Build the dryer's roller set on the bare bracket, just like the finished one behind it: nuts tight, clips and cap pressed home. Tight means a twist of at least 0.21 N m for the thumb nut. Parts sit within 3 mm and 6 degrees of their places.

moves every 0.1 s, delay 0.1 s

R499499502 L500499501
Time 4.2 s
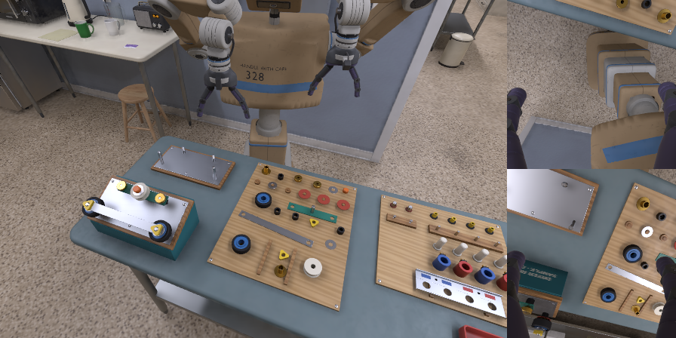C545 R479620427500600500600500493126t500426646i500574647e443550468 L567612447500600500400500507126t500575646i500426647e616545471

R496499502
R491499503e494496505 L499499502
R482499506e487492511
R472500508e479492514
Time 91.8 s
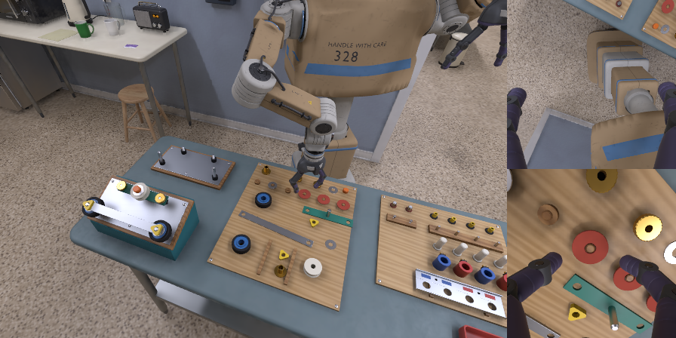C545 R548679403500600500596500528057t500463646i500536647e502582405 L646577423500600500401500489126t500575646i500426647e689511456

hold
hold
R500502502
R500505502
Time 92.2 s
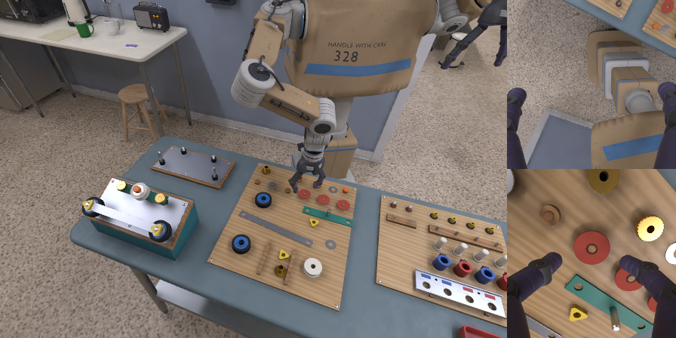C545 R548680403500600500596500528057t500463646i500536647e502583405 L646577423500600500401500489126t500575646i500426647e689511456

R500508502
R500509502
R500509502
R500509501
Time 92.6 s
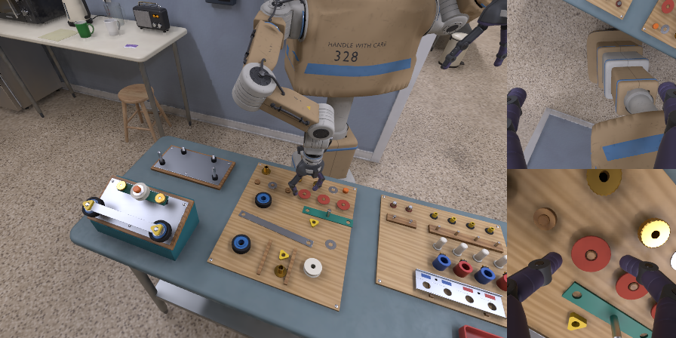C545 R548684404500600500596500528057t500463646i500536647e503586406 L646577423500600500401500489126t500575646i500426647e689511456

R500508501
R500505501
R500502501
hold
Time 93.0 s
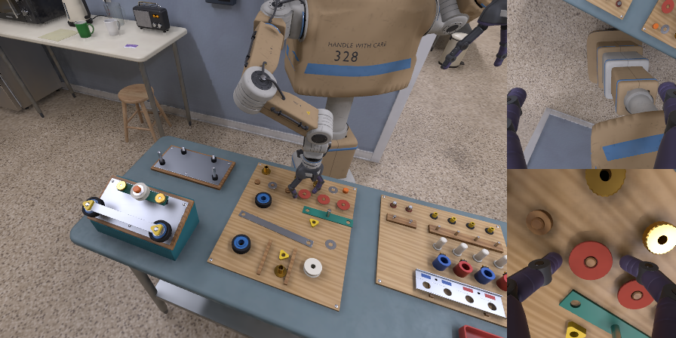C545 R548687403500600500596500528056t500463646i500536647e503588406 L646577423500600500401500489126t500575646i500426647e689511456

hold
Rt500505500i500495500
hold
Rt500505500i500495500
Rt500505500i500495500
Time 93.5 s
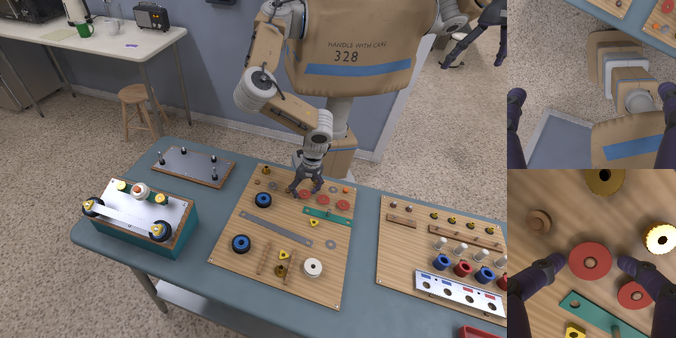C545 R548687403500600500596500528047t500468646i500532647e503588406 L646577423500600500401500489126t500575646i500426647e689511456

Rt500505500i500495500
Rt500505500i500495500
Rt500501500i500494500
Rt500501500i500498500
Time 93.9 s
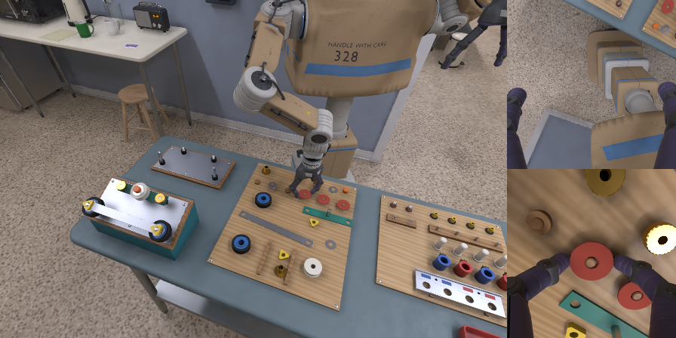C545 R548687403500600500596500528041t500471646i500529647e503588406 L646577423500600500401500489126t500575646i500426647e689511456

Rt500505499i500493498
Rt500509498i500489497
Rt500510497i500486496
hold
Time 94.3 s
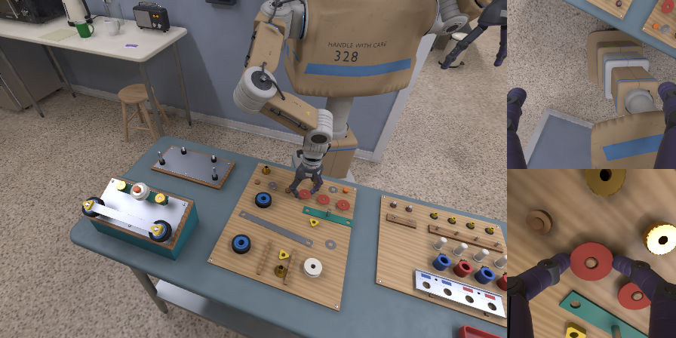C545 R548687403500600500596500528039t500472646i500528647e503588406 L646577423500600500401500489126t500575646i500426647e689511456

Rt500510497
Rt500509498
Ri500486497
hold
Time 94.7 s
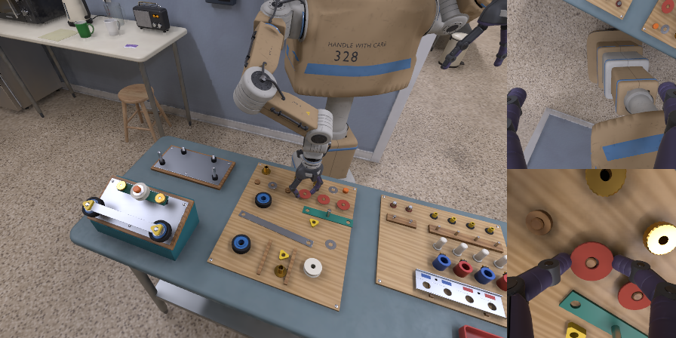C545 R548687403500600500596500528038t500473646i500527646e503588406 L646577423500600500401500489126t500575646i500426647e689511456

R500496501
R501493501
R500489501
R499486501
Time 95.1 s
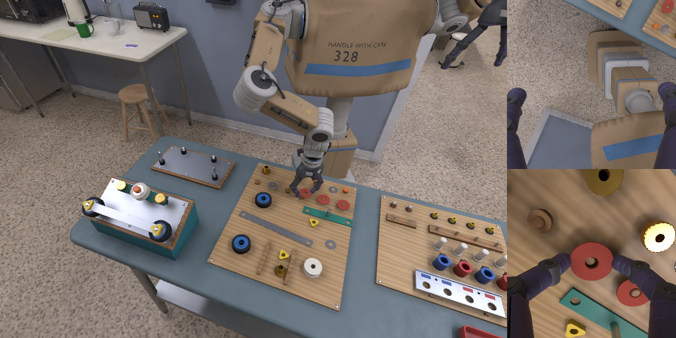C545 R548684403500600500596500528038t500472646i500527647e503586406 L646577423500600500401500489126t500575646i500426647e689511456

R497482501e498486498
R494480502
R490478503
R484477505500501500500
